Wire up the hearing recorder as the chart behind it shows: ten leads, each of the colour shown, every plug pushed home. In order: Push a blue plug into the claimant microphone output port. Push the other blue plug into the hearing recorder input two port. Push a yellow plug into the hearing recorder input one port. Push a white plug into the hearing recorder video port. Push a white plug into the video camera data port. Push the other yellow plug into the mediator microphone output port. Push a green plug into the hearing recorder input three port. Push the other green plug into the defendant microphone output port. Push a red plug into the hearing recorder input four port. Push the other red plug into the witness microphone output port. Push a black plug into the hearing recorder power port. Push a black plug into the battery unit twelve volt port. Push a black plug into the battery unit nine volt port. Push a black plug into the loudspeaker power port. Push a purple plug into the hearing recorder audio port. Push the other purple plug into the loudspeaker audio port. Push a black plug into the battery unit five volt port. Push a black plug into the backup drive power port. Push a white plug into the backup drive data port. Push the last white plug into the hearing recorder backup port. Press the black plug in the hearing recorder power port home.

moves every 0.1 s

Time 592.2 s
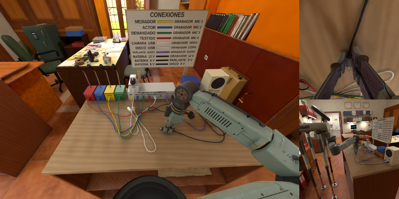C541 R525622334483598502489500401012e591577262 E500541

R500485503
R501479504
R503475507500502500500e498484504
R506474509500505500500
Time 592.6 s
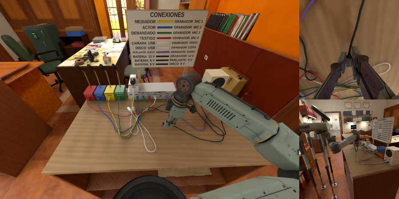C541 R526613336483598502487500401012e591572264 E500541

R510481511500509500500
R513488512500512500500
R515493512500513500500
R516493512500514500500
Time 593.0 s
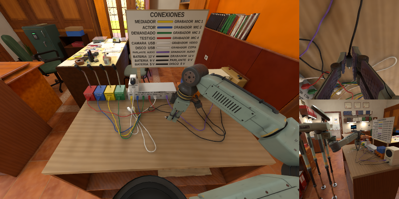C541 R532608341483598505470500404012e590569264 E500541

R515494512500513500500
R515494513501513500500e499491498
R515494513501514500500
R516494512500514499500
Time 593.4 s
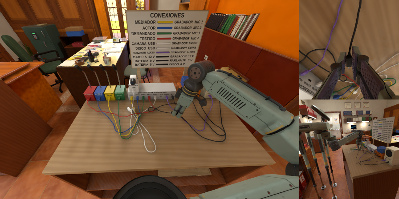C541 R538606346484598509452500412012e590566263 E500541

R516495512500513500500
R516494512500513500500
R516494512500513500500
R516493513500514499500e497490501
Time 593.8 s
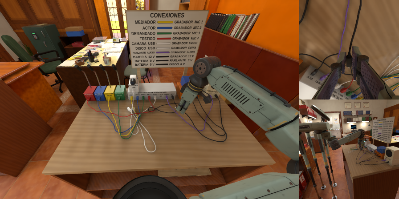C541 R545604351486598511436499423012e589564264 E500541

R516494513501513499500
R516494513501513500500
R516495513500513500500
R517496514500514500500
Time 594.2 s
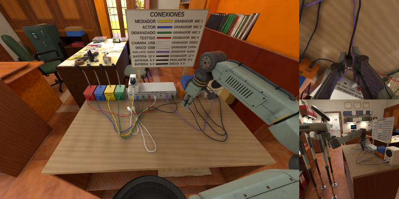C541 R552600357489598513423500436012e588560265 E500541

R517497515500513500500
R517498515501513500500e497493505
R517499516501512499500
R518499516501512499500
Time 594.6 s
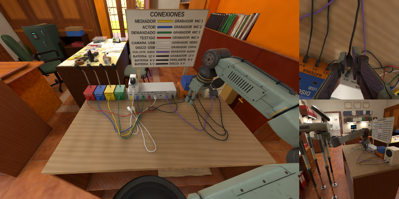C541 R559600363492598516413500452012e587558268 E500541

R518500517500512500500
R517501516500512500500
R517501516501512500500
R518501517501512500500
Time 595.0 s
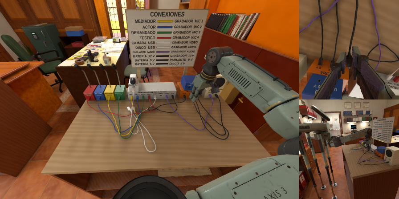C541 R566600370494598517405500468012e586558272 E500541

R518500517501512500500e496496511
R517500517500512500500
R517499516500511499500
R516499515501510499500
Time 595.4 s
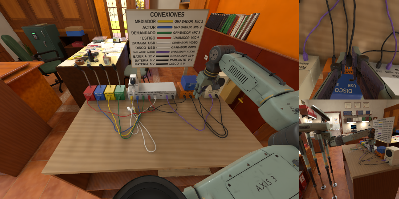C541 R573600377497598518401500484012e584557277 E500541

R514500514501509499500
R511501514500507500500
R508502515500506500500
R505502514
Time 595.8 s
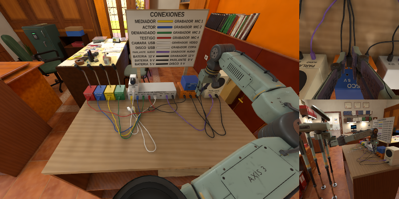C541 R578601383498598518400500494012e582557283 E500541

R502501513501502500500e495498510
R500501511
R500501508
R500501506
